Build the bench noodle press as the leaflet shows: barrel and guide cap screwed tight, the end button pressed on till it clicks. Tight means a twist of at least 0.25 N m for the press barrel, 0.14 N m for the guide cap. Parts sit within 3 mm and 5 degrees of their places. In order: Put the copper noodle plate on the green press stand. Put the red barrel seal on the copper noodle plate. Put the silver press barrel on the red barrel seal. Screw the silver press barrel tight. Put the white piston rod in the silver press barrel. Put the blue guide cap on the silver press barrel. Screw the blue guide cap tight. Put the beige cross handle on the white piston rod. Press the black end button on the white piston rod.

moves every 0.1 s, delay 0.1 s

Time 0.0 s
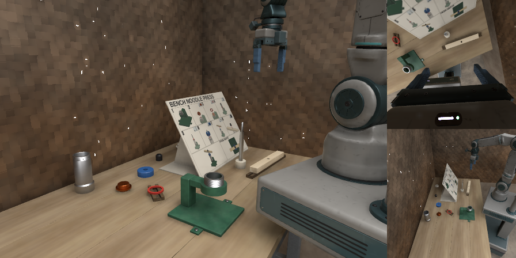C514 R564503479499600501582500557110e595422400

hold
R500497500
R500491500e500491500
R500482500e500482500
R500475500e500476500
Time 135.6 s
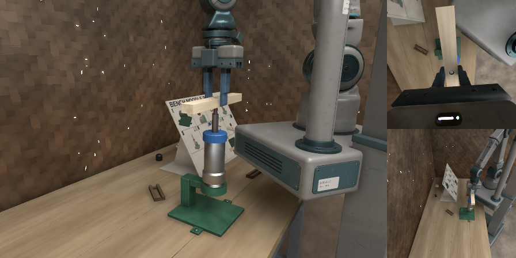C514 R512521409499600500583501444030e578405426

R501506501
R501506500
R500506500
R500505500
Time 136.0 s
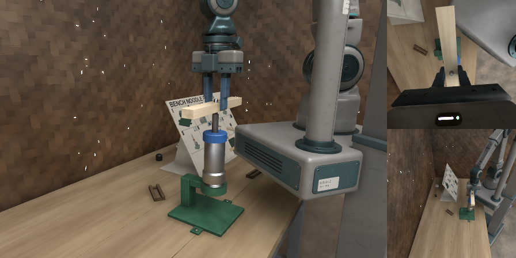C514 R513523409499600500583501444030e576405426

R500504500
R500503500
R500502500
hold
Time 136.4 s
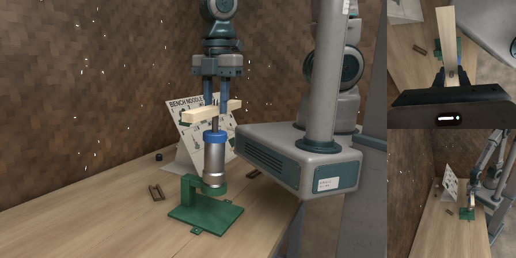C514 R512525409499600500583501444030e574405426

R501501500
hold
hold
R500500500
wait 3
R500500500500500500516
hold
hold
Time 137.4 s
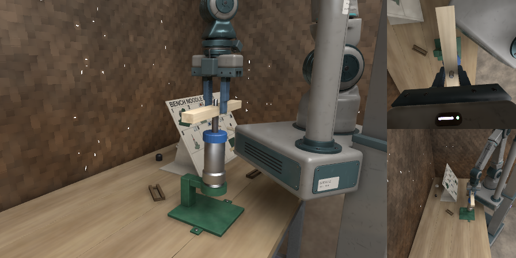C514 R512525409499600500583501444031e574405426

hold
R500495501
R499483501
R494472505
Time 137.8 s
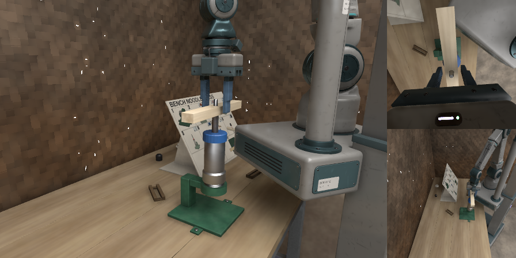C514 R512524409499600500583500444046e575405426

R484466513501502499500
R471472522501505499504
R461491529501507498500
R457509533501507498500
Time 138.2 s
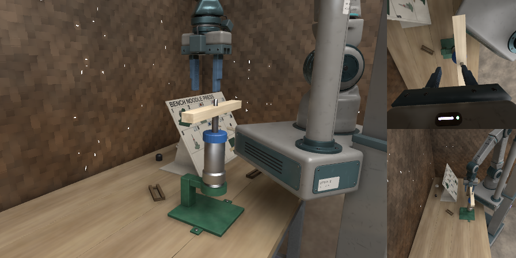C514 R504512415500600501581500441050e578404427

R455519534502507499500
R455520534502507500500
R456520533502507500500
R457521533501508499500
